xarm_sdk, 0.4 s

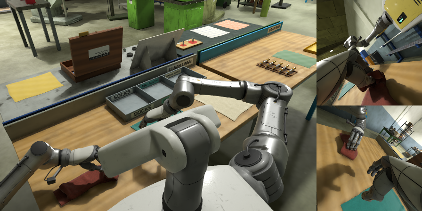R 512 -151 113, 0 0 -100, 61 79 0, 59, tips 12 13 134, 25 88 136, 7 88 135, -12 89 131. L 484 64 55, -17 -62 -76, 19 74 -65, 3, tips 16 -37 135, 26 -56 136, 6 -58 136, -11 -52 131. Base. Camera -124 123 755, 74 -34 -58, -43 -90 -1
right.set_servo_cartesian([512.3, -150.5, 113.0, -179.9, -0.1, 142.2])
right.set_gripper_position(488)
right.move_thumb(12.3, 12.7, 134.5)
right.move_index(24.9, 88.3, 135.6)
right.move_middle(6.5, 88.4, 135.5)
right.move_ring(-11.5, 88.9, 131.5)
left.set_servo_cartesian([484.2, 64.2, 55.3, -139.7, -0.2, 165.0])
left.set_gripper_position(28)
left.move_thumb(16.2, -37.3, 135.5)
left.move_index(25.6, -56.2, 136.3)
left.move_middle(6.2, -57.8, 136.3)
left.move_ring(-11.3, -52.0, 131.4)
base.move(0.0, 0.0, 0.0)

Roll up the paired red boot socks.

right.set_servo_cartesian([512.3, -150.4, 113.0, -179.9, -0.1, 142.2])
right.set_gripper_position(487)
right.move_thumb(12.1, 12.6, 134.4)
right.move_index(24.9, 88.5, 135.6)
right.move_middle(6.5, 88.9, 135.5)
right.move_ring(-11.5, 89.1, 131.5)
left.set_servo_cartesian([485.7, 72.3, 45.5, -138.0, -0.1, 169.1])
left.set_gripper_position(0)
left.move_thumb(18.2, -54.8, 129.6)
left.move_index(23.6, -46.5, 133.0)
left.move_middle(5.8, -52.4, 133.7)
left.move_ring(-11.3, -51.9, 131.7)
base.move(0.0, 0.1, 0.0)
